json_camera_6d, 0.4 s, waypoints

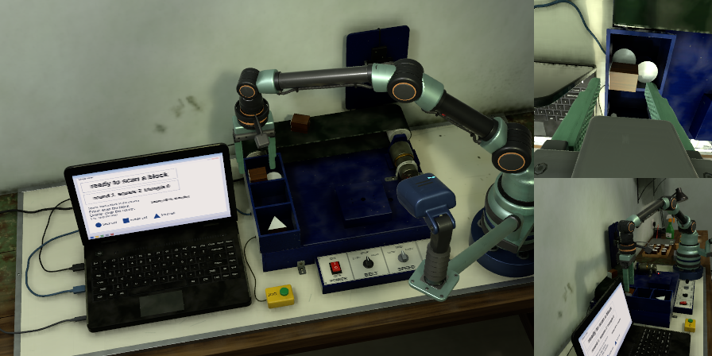R -22 -28 1909, 5 67 74, 99 -15 7, 55. Camera 1482, -5 -67 -74
{"arm": {"position": [-0.022, -0.028, 1.909], "rotation": [-0.162, -0.724, 0.671, 0.986, -0.153, 0.072], "gripper": 0.055}}

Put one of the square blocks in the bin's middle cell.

{"arm": {"position": [-0.021, -0.013, 1.926], "rotation": [-0.163, -0.724, 0.671, 0.985, -0.154, 0.073], "gripper": 0.015}}
